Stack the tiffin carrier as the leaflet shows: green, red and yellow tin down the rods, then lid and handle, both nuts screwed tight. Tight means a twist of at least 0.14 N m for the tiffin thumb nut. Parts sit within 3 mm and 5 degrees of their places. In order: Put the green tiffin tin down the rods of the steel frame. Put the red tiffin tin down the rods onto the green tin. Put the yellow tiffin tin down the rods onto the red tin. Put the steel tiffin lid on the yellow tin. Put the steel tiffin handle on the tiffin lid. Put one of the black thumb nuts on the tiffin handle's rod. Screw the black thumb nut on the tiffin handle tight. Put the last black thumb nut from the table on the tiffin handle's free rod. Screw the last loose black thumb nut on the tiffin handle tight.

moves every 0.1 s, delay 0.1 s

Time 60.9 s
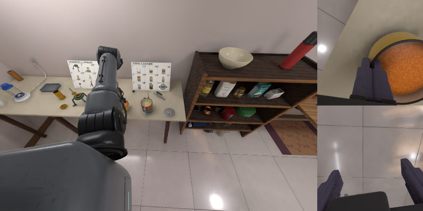C553 R617692183500600499518499402094e526645171 L421704395501600499470501595005e446565369 E580552

hold
L499499500
L499499501501500500500
hold
hold
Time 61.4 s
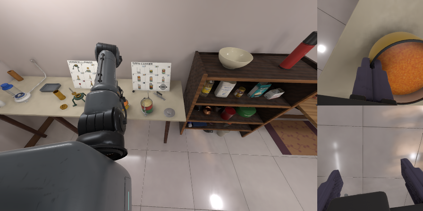C553 R617692183500600499518499402094e526645171 L421702395500600500470500595005e446561368 E580552

L501491500501502500500
L503482501501505500500
L506477503500509501500
L509477503500513501500
L512478503501517500500
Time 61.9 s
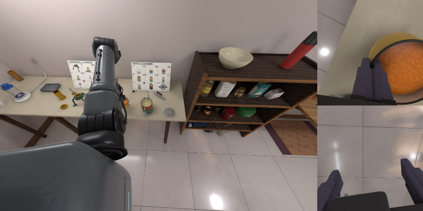C553 R617692183500600499518499402094e526645171 L423694396500600500480500598005e446555367 E580552

L514480503500519500500
L515481503500519500500e511484497
L515482503501519500500
L514484502501519500500
L513485503500519500500
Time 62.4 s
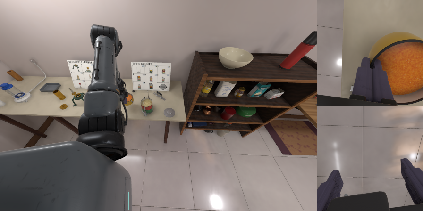C553 R617692183500600499518499402094e526645171 L430684397500600500516500599005e451545365 E580552

L513486503500519500500
L513485503500519500500
L513485503501519500500
L513486504501519500500
L514487503500518500500
